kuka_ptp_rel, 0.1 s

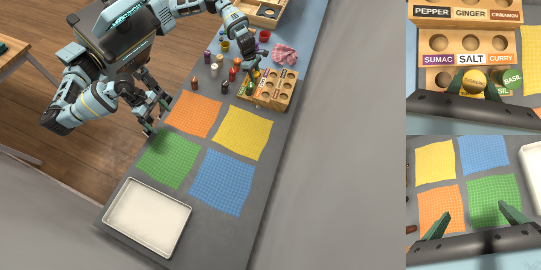R joints 134 51 -78 110 82 -85 45, 568 -217 203, 48 13 -87, 26 -97 0, 110. L joints -39 139 60 73 94 -54 33, 718 342 75, 47 0 -88, 0 -100 0, 41. Torso joints 327. Base. Camera 1007 -425 927, -31 32 -89, 78 63 -4

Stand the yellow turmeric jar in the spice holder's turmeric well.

L: PTP_REL {A1 -0.19, A2 0.14, A3 -0.02, A4 -0.19, A5 0.00, A6 0.15, A7 -0.02}
L: GRIP(31.7)
